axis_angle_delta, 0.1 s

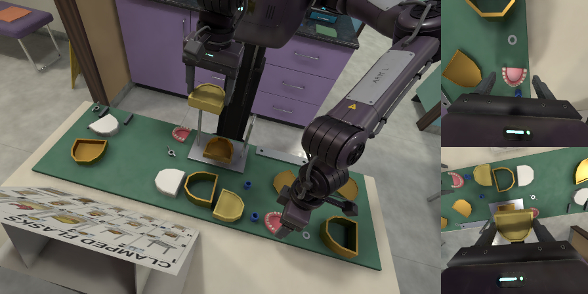R 457 -41 1133, 0 0 -100, -6 -100 0, 78. L 599 217 921, 0 0 -100, 98 -22 0, 80. Base. Camera 873 47 1466, -63 -6 -77, -24 96 12

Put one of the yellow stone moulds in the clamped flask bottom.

right position: -3.0 4.0 -1.1; rotation: -0.02 0.01 1.00 3.0; gripper: 6.3
left position: 0.0 0.0 0.0; rotation: 0.96 0.26 -0.02 0.1
base: 0.0 0.0 0.0
